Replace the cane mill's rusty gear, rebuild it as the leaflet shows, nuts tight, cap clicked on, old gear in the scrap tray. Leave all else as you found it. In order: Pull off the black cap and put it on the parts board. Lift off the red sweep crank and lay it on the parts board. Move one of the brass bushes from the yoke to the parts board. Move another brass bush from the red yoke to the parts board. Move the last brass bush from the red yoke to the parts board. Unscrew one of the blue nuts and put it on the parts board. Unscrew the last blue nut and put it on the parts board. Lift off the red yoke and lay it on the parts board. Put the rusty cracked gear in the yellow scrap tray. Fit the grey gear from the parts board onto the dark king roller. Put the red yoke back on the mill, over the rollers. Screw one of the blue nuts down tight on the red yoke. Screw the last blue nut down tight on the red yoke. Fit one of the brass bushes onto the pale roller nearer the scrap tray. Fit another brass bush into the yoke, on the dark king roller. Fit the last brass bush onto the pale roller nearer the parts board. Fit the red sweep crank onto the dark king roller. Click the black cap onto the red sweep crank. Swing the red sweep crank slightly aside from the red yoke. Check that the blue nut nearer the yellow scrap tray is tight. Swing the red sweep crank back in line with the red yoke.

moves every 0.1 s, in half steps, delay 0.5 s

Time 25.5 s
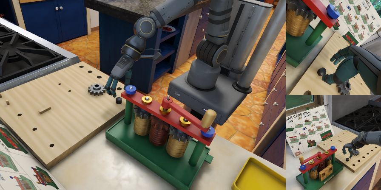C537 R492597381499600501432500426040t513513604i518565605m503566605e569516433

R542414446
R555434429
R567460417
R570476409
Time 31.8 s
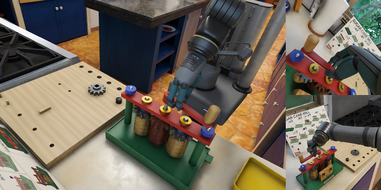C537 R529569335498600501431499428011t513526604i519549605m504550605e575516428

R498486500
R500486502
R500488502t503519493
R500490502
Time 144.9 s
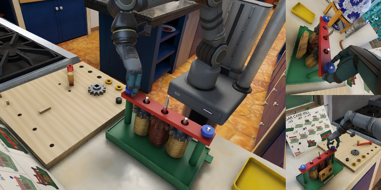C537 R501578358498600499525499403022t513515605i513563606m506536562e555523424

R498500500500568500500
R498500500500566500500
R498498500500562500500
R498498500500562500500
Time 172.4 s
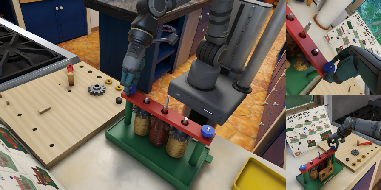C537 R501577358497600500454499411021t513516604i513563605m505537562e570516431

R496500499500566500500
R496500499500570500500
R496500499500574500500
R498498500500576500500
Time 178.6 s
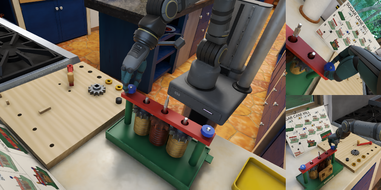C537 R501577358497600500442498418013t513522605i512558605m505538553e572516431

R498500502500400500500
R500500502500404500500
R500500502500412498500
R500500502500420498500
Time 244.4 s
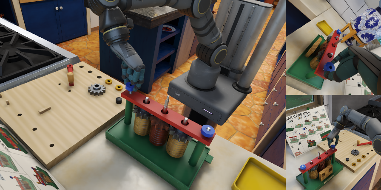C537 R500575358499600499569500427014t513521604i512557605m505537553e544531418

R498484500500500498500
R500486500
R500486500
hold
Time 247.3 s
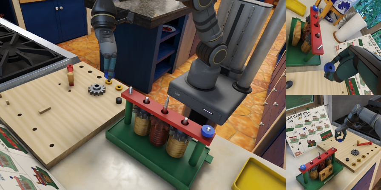C537 R484574368499600499515499401014t511521604i512557605m505537553e548526425

R500544500502538500500
R500544502502536500500
R500544500500528500500
R500542500500520502500
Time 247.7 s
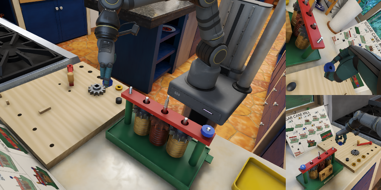C537 R484582368499600499493499400014t511521604i512557605m505537553e552524426

R500542500
R500542500
R500540500500502500500
R498536500
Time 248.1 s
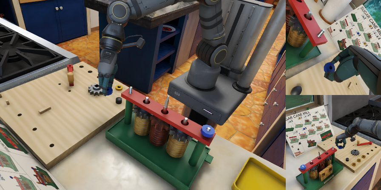C537 R484589368499600500471500404014t511521604i512557605m505537553e555522426

R500532502t503511497
R498526502
R500520500
R500516500
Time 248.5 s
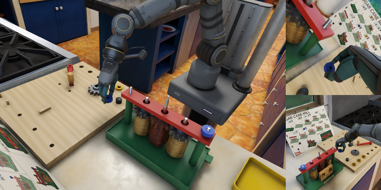C537 R484597368498600500463500407014t511521604i512557605m505537553e555522426

R500512500
R500508500
hold
Rt500512497
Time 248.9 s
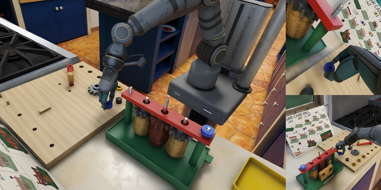C537 R484603368499600500462500408014t512521604i512557605m505537553e553523425

hold
hold
R498502500
R498504500
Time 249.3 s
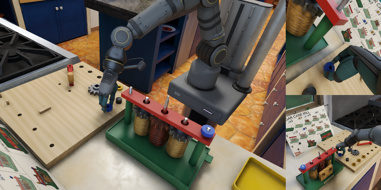C537 R484605368499600500462500408014t513521604i512557605m505537553e552524425

R498508500
R498510502
R500510502
R500510502
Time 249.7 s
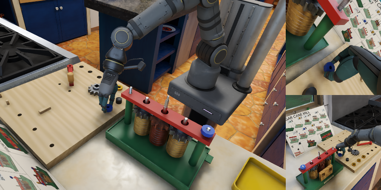C537 R484606368499600500462500408014t512521604i512557605m505537553e552524425

R500508500
hold
R500498500
hold
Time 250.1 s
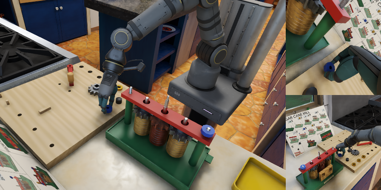C537 R484607368499600500462500408014t512521604i512557605m505537553e552524425

hold
hold
hold
Rt500511498
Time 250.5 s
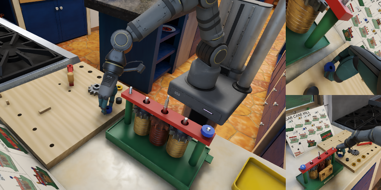C537 R484608368498600500462499408014t512521604i512557605m505537553e551524425

Rt500506499i501493499
Rt500501500i500499500
Rt500499500i500501500
Rt500499500i500502500
Rt500498500i500502500
Rt500498500i500502500
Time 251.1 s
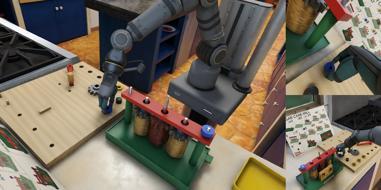C537 R484608368499600500462500408014t512521604i512557605m505537553e552524425

Rt501492500i500508500m500499503
Rt501493500m500500505
Rm500500505
Rm500500505
Rm500500504
Rm500500504
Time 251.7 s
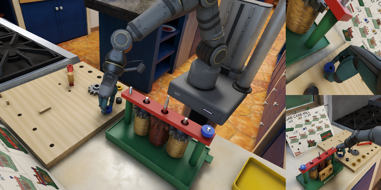C537 R484608368499600500462500408018t512518604i512560606m505537553e552524425

hold
hold
R500496500
R498490500
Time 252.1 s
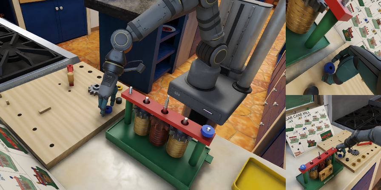C537 R484608368499600500462500408028t513512604i512567606m505537558e552524425

R498478500
R498466500
R500450500
R500438500
R500422500
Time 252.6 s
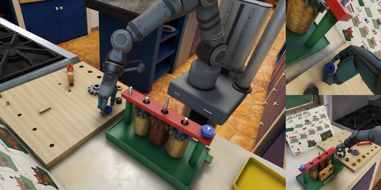C537 R484608368499600500462500408028t513511604i512567606m505537562e552524425

R498408500
R498396500
R498390500
R500386498
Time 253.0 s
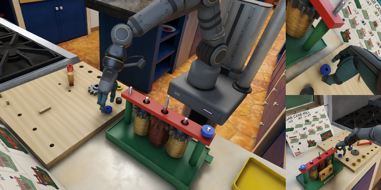C537 R484602368499600500462500408028t513511604i512567606m505537562e554523426

R507386495
R527396482500504498500
R549412467500510498500
R572440450500518500500
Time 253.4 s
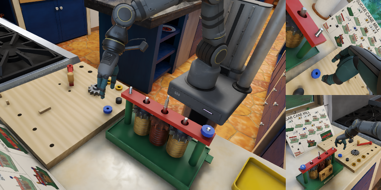C537 R484587368498600500462499408028t513511604i512567606m505537562e558521427

R586466438500526500500
R595486433500530500500
R597494431500532500500
R597498433500532500500
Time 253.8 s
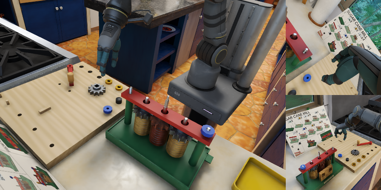C537 R485567367499600500461500408028t513511604i512567606m505537562e561519428

R597500433500532500500
R597500433500532500500
R595500433500532500500
R595500433500532500500
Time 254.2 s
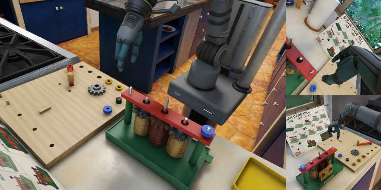C537 R497560359499600501451500413028t513511604i512567606m505537562e570517430

R595502433498534500500
R595506433498534500500
R590514434498532500500
R577534444500528500500
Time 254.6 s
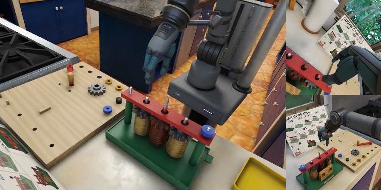C537 R517559345499600501433500425028t513511604i512567606m505537562e575516431

R559554458500522500500
R536566477500514500500
R516568490
R504558499
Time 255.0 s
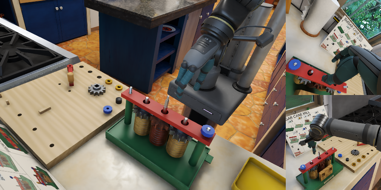C537 R534560333499600501420500440028t513511604i512567606m505537562e576516426

R498548500
R498532502
R498522502
hold
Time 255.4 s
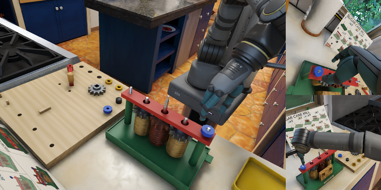C537 R545568325499600502412500453028t513511604i512567606m505537562e577519418

hold
hold
hold
hold
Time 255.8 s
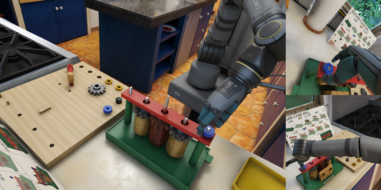C537 R546577324499600501412500453028t513511604i512567606m505537562e577519417

hold
hold
R498498502
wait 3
Rt500505500i500494500
hold
Rt500505500i500494500
Rt500504500i500493500
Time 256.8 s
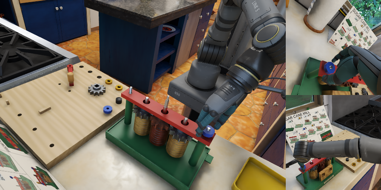C537 R546578325499600501412500453028t513511604i512567606m505537562e577519417

Rt500504500i500493500
Rt500504500i500493500
Rt500504500i501498499
Rt500504500
Rt500502499i501492498
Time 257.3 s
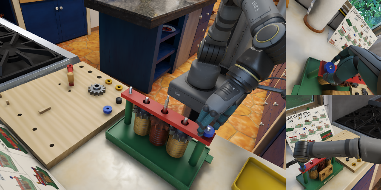C537 R546578325499600501412500453021t513516605i512561606m505537562e577519417

Rt500507498i501487497m500500498
Rt501512497i502482496m500500497
Rt501513497i503482495
Rm500500497
hold
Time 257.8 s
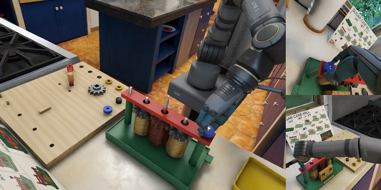C537 R546578325499600501412500453015t513520605i513559606m505537562e577519417

R500498500i502483495m500500497
hold
hold
Rm500500498
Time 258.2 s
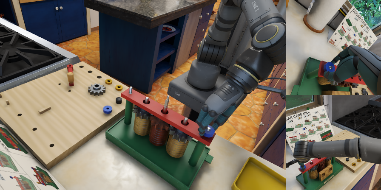C537 R546578325499600501412500453014t513520604i513557606m505537560e576519417

hold
hold
R498500500m500500498
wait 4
R500498502
hold
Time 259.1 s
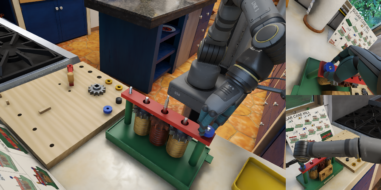C537 R546578324499600501412499453014t513520604i513556606m505537554e576519417

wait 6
R498500500
hold
hold
R498498502500498498500
R498498502500488498500t500509498i501488497m500501499
R498498502500476500500t500506499i501491498m500501500
R500498502500466500500
R500500502500462500500m500500501
R500500500500462500500m500499501
R498500500498462500500t499508498i502489497
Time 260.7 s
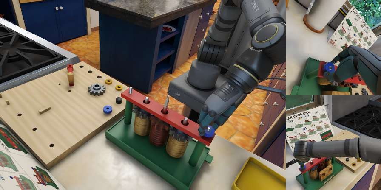C537 R546578324499600501412500453014t513520604i513556606m505537553e576519416

R498498502500462500500t499509498i502488497
R498498502500462498500m500501499
R500498502500462498500
R498498502500462500500t499510498i502487497
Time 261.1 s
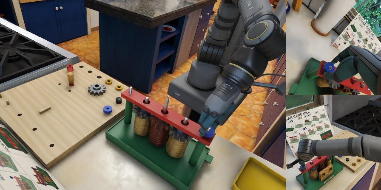C537 R546578325499600501421500438015t514519605i512556606m505538553e576518419

R498498500500462500500t499512498i502486496
R498500500500462500500t500513497i503484495
R498500502498462498500t500514497
R498500502498462498500
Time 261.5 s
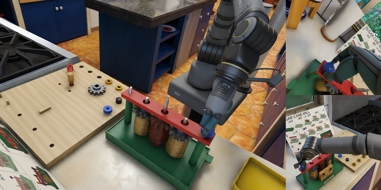C537 R546578325498600501435500424015t513519604i513556606m505537554e576517422

R498498502500462500500
R498498500500462500500i501484495
R498500500500462500500
R498500502500464500500
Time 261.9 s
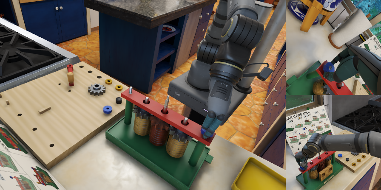C537 R546578325498600501457500410015t513519605i513555606m505538553e574517423

R498498502500474500500
hold
hold
hold
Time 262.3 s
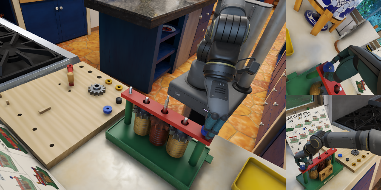C537 R546578325499600500476500403015t513519605i514555606m505538553e572518424

R498500502500496500500t499510498i502488497
R498500502500470500500t499511497i502487496
R498500500500440500500t499510498i502488497
R498500500500420498500t499508498i502489497
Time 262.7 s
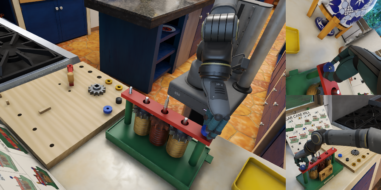C537 R546578325499600500496500400015t513519605i512555606m505538553e570518423

R498498500500412498500t499510498i502488497
R498498500500410498500t500512497i502487496
R498500502498410500500t500513497i502486496
R498500502498416500500t500515496i502485495
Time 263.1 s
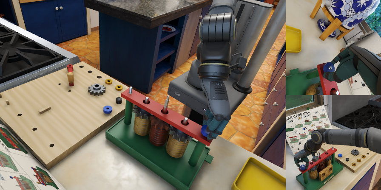C537 R546578325498600500505500400015t513519604i512555606m505538553e569518423

R498498502498422500500
R498498502500426498500
R498500502500436498500t499514497
R500500502500460500500
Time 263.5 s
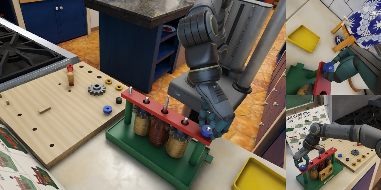C537 R546578325499600500555500416015t513519605i513555606m505538553e560523417

hold
hold
R498500500t499510498i502488497
Rt498506499i501492498
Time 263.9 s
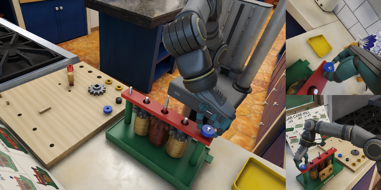C537 R545578325500600498587499451015t514519604i512555606m505538553e551532408

Rm500500501
Rt498507499i501491498
R498498502t499509498i502490497
Rt499511498i502488497
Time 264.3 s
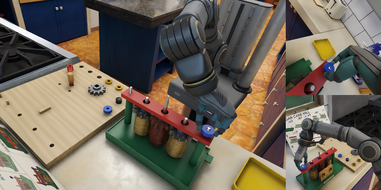C537 R546578325500600498592499462015t513519604i512555606m505538553e550536404

R498496500t499512497i502487496
Rt499508499i501490498m500500499
Ri501491498m500499500
R498500502t499509498i502489497
hold
Rm500501499
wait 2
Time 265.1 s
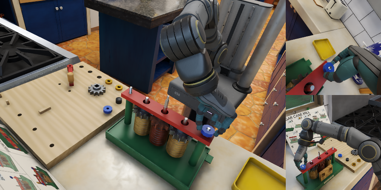C537 R546578325500600498592499462015t513519605i512556606m505538553e550537404

hold
Rt499506499i501491498m500499501
hold
Rm500499502
Rt500506499
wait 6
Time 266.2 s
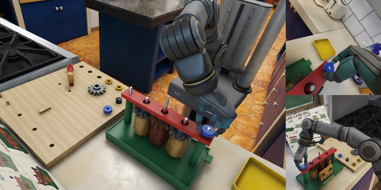C537 R545578325500600498592499462016t513518605i513557606m505537554e550537404

hold
Rt500504499i500495499
Rt500501500i500499500
Rt500499500i500501500
Rt500498500i500501500
Rt500497500i500502500
Rt500497500i500502500
Ri500503500
Rt500501500i500504499m500500502
Ri500502499m500499505
Rt500502500m500500505
Rm500500505
hold
Rm500500502
hold
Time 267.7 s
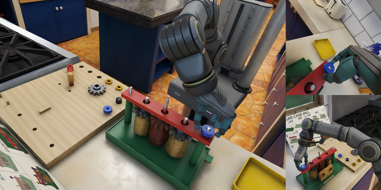C537 R545578325500600498592499462021t513516605i513561606m505537556e550537404

Rm500500501
hold
hold
hold
hold
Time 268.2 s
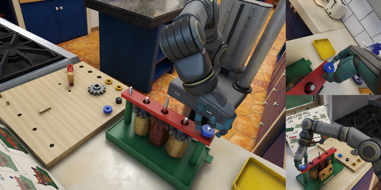C537 R545578325500600498592499462020t513517605i513562605m505536562e550537404

hold
R500498502500510500500
R500498502500532500500
R500498502500554500500
R500498502500566500500
R498498502500572500500
R497500504500574500500
R497500504500576500500
R500498502500576500500
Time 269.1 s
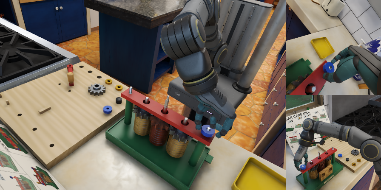C537 R545578325500600498588499452020t513517605i513562605m505536562e550535406

R500498502500576500500
R500498502500574502500
R498500502500574502500
R498498500500574502500
